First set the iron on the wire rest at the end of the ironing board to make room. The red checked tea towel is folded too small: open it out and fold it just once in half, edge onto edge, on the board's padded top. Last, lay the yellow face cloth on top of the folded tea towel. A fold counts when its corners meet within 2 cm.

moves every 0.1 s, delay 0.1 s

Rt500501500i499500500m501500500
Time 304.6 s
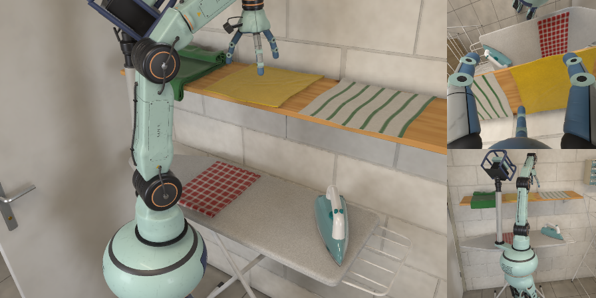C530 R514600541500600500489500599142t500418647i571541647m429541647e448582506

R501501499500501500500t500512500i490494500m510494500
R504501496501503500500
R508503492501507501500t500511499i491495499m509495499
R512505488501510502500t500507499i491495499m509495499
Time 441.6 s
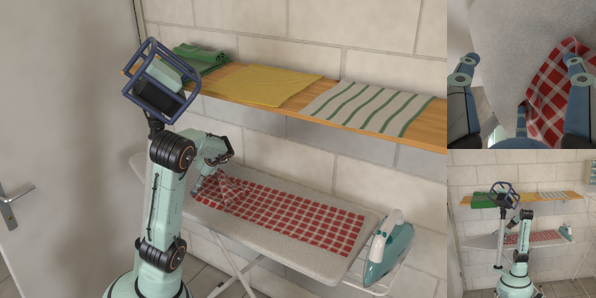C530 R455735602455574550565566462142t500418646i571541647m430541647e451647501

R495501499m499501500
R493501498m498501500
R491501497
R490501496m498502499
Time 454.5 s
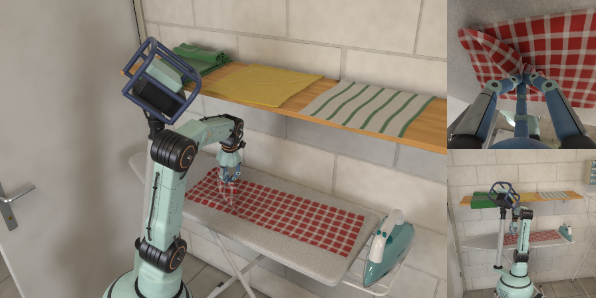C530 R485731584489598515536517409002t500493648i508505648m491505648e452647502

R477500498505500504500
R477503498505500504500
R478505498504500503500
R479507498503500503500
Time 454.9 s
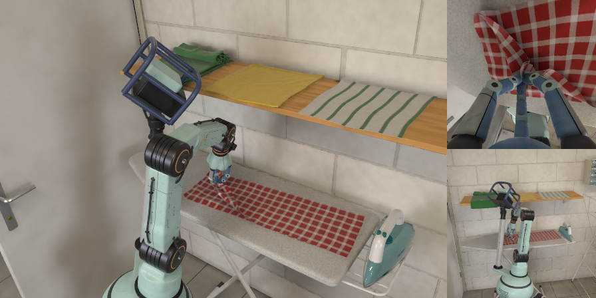C530 R475731584484596521535526410002t500493648i507505648m491505648e448646496

R480509498503500503500
R483511498503500503500
R485511498502500502500
R486512499502500501500
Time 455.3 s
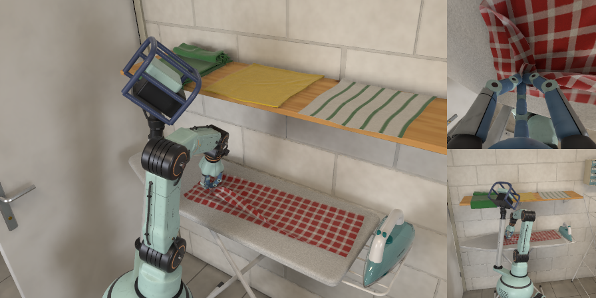C530 R466736583481595525534531411002t500493648i507505648m491505648e447646492

R488511499
R490509499501500501500
R492506499
R495504499501500501500
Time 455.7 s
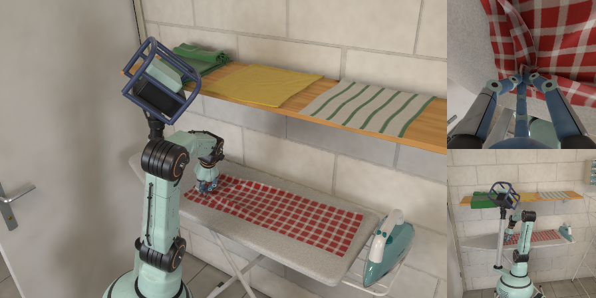C530 R461740583480594527534532412001t500493648i507505648m491505648e447647491

R498502500
hold
R499501500
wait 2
Rt500535473i460476459m540477460
Rt500522483i471482473m529483474
Rt500496495i498498493m503498493
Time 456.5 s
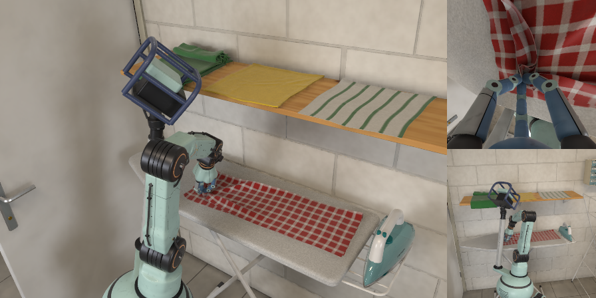C530 R460741583480594528533533412002t500493648i507505648m491505648e446647490

Rt500476499i518510499m483510499
Rt500473500i522513500m479513500
Rt500476502i523514502m477514502
Rt500491500i511506500m489507500
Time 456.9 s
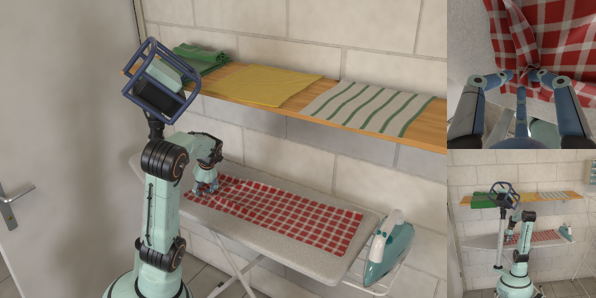C530 R460741583480594528533533412039t500471647i522513646m477513646e446647490

Rt500499500i503502500m497502500
hold
R500497500i499499500
R500494500
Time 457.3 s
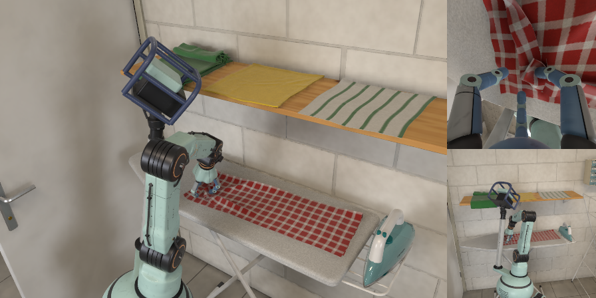C530 R460741583480594528533533412052t500466647i529517646m471517646e446647490

R499489500
R499485500500499500500t500494500i506503500m495503500
R501484501500498501500t500482500i516509500m484509500
R503485502502496501500t500476500i521512500m479512500
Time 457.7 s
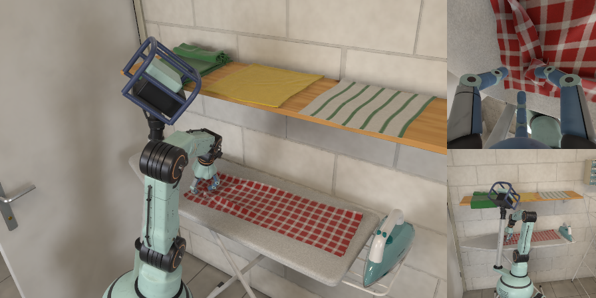C530 R460735583479594528534534412056t500464647i531518646m469518646e446647489

R506488503504492502500
R509492503505490502500
R511496505506487503500
R512499505507486503500
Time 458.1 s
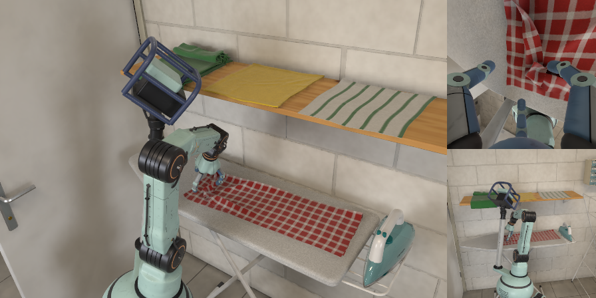C530 R463731584473591531544540419099t500442647i549528646m450529647e445646489

R513499505507485503500
R513499505507485503500
R513499506507486503500
R513499506507486503500
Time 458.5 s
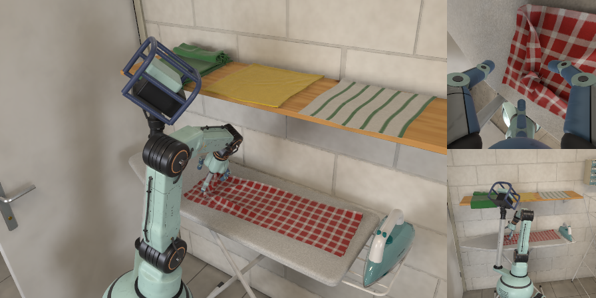C530 R468730586462586533558550436100t500442647i550529646m450529646e447646496

R511500504506487503500
R510500504506489503500
R507500503504492502500
R504500502502495501500
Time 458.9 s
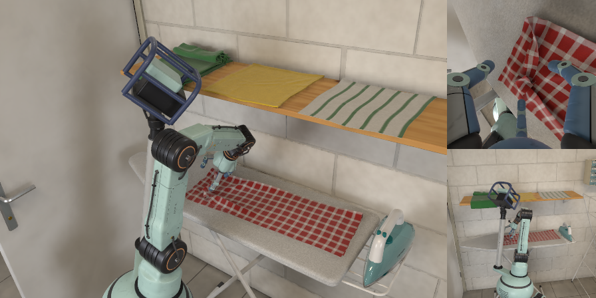C530 R473730588452582533566558453100t500442647i550529646m450529646e452647503

hold
hold
R500500500500500500500
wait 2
R502502501500499500500
R505504503500497500500
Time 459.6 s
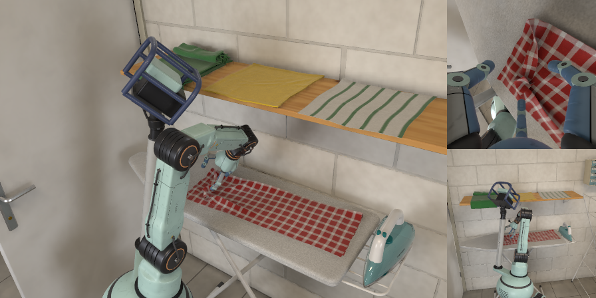C530 R474729589451581532568559456100t500442647i550529646m450529646e454648505

R508506506500495501500
R511508508501494501500
R511511509501494501500
R507512508501494501500
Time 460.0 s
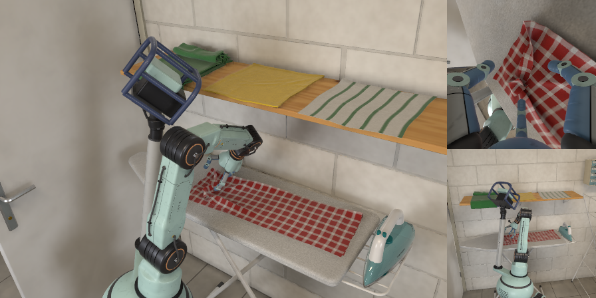C530 R477732591448580529570560461100t500442647i550529646m450529646e458649510

R501512507501495501500
R495510505500496501500
R490507505500498501500
R486505505501499501500
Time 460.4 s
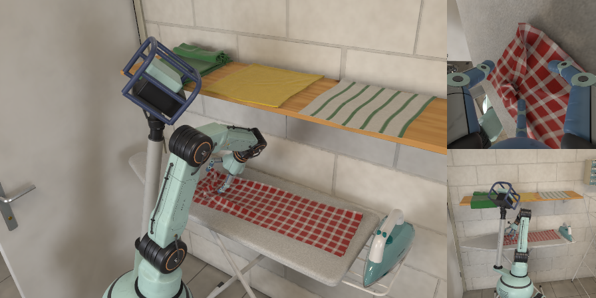C530 R478737594444579526572561467100t500442647i550529646m450529646e463652516

R483502504
R482500504
R482500504500500501500
R481500504
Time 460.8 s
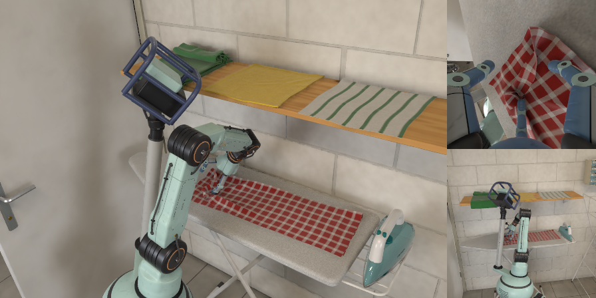C530 R471738596444578526572562468100t500442647i550529646m450529646e461651516

R481500503501500501500
R481500502
R481500502501500502500
R481500501
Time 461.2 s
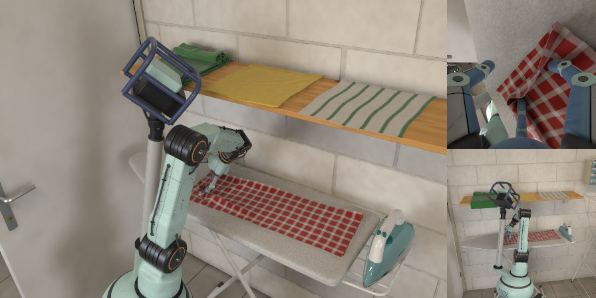C530 R462738598443578526571563469100t500442647i550529646m450529646e459650514

R483499500501500502500
R485499500
R490500500
R494501500
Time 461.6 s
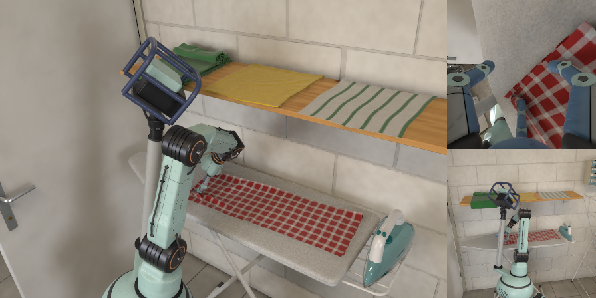C530 R455738598441576527569565469100t500442647i550529646m450529646e457649513

R497500500
hold
hold
hold
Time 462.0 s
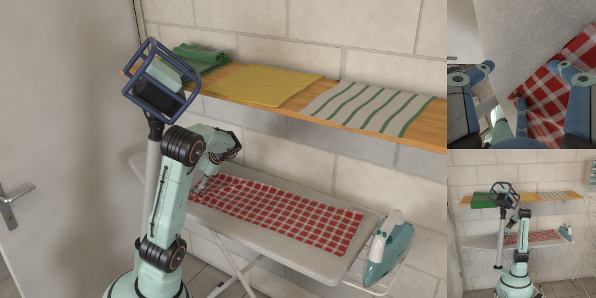C530 R453738598440576527569565469100t500442647i550529646m450529646e457649512

hold
R498500500
R496500499500500501500
R493500498
R491500497
R488500496
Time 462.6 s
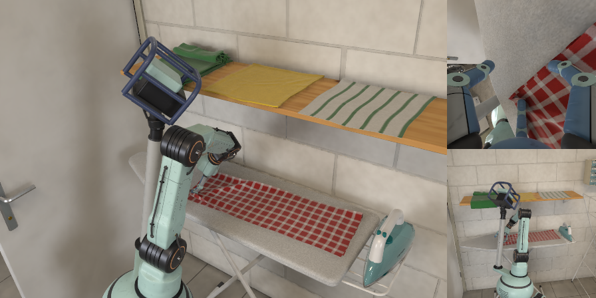C530 R451738598440575527569566469100t500442647i550529646m450529646e457649512

R486500495501500501500
R486500495
R487500495500500501500m499500501
R487500495
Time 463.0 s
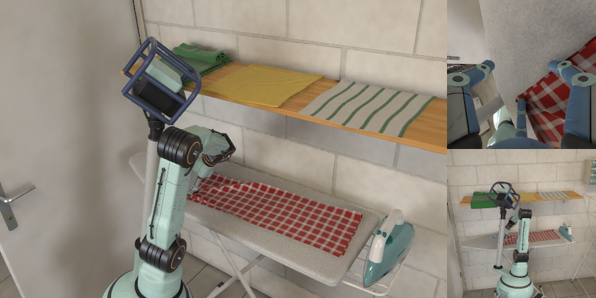C530 R445738596439575527568567470100t500442647i550529646m450529646e455648509

R487500495
R488497495500501500500m501500500
R490493495500502500500
R497489497500503500500
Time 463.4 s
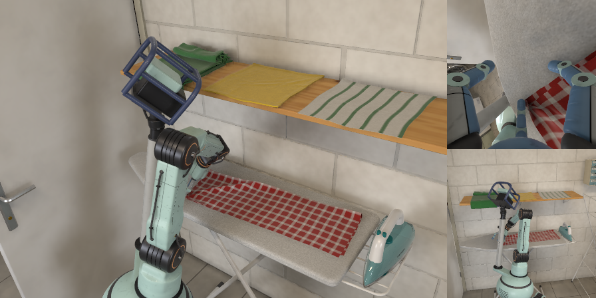C530 R440738594439574528568567469100t500442647i550529646m449529647e453647505

R504487499500503499500
R514486501499504498500
R522485502498505497500
R528485503498505497500
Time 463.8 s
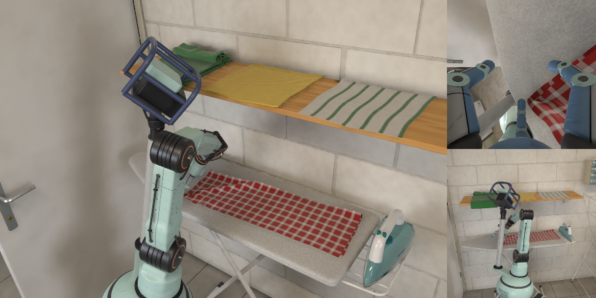C530 R441732593442576530567565465100t500442647i550529646m450529647e451647501

R530486503498504497500
R529488503498504496500
R524490503498504496500
R517493502499503498500
